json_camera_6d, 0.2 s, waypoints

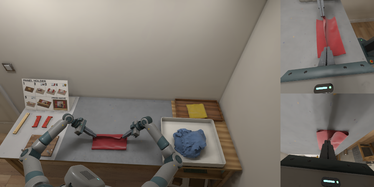R -130 350 1481, -69 55 48, -4 63 -78, 2. L -372 342 1483, 66 60 45, -4 63 -78, 2. Base. Camera 1349, 2 -71 -70
{"right": {"position": [-0.130, 0.350, 1.481], "rotation": [0.725, 0.553, 0.410, -0.039, 0.628, -0.778], "gripper": 0.002}, "left": {"position": [-0.372, 0.342, 1.483], "rotation": [0.751, -0.494, -0.438, -0.039, 0.629, -0.776], "gripper": 0.002}, "base": [0.000, 0.000, 0.000]}

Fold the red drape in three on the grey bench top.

{"right": {"position": [-0.130, 0.347, 1.496], "rotation": [0.730, 0.603, 0.321, -0.037, 0.505, -0.862], "gripper": 0.000}, "left": {"position": [-0.373, 0.339, 1.498], "rotation": [0.763, -0.543, -0.349, -0.033, 0.507, -0.861], "gripper": 0.000}, "base": [0.000, 0.000, 0.000]}
